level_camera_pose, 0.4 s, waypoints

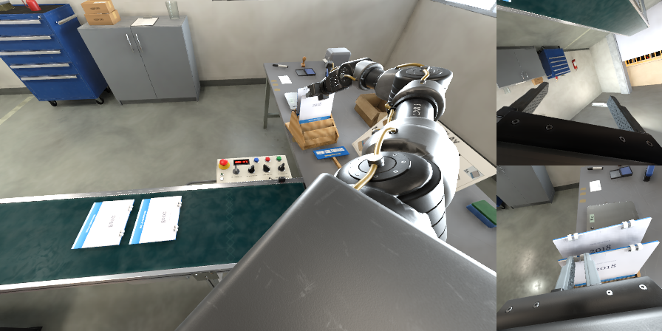R 295 469 858, -21 67 72, 96 1 28, 18. L -539 304 135, -80 22 56, -58 -52 -62, 110. Base. Head -46 49. Camera 688, 0 75 66, 100 0 0
R574617465479567572596501528018 L365576284420522556442448438110 B500500500 E500500

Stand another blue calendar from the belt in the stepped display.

R574619464479567571596500528000
